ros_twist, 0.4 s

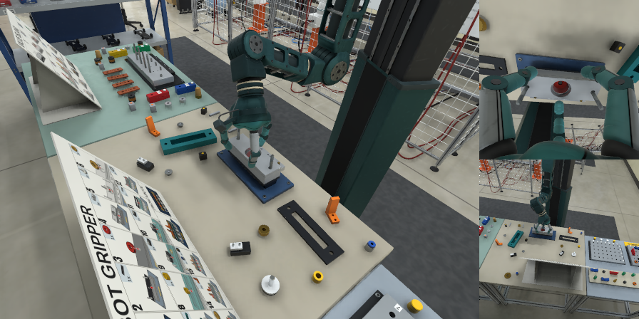R 323 148 102, 0 -2 -100, 7 -100 2, 81, tips 0 -49 152, 43 25 152, -42 24 152. Base. Camera 433 659 551, -13 -72 -68, -99 14 4

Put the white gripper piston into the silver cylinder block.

twist: {linear: {x: 0.068, y: 0.160, z: 0.023}, angular: {x: 0.17, y: -0.26, z: 1.27}}
gripper: {position: 0.043}
thumb: {thumb_x: 0.000, thumb_y: 0.037, thumb_z: -0.035}
index: {index_x: -0.031, index_y: -0.019, index_z: -0.035}
middle: {middle_x: 0.029, middle_y: -0.019, middle_z: -0.033}
cmd_vel: {linear: {x: 0.000, y: 0.000}, angular: {z: 0.000}}
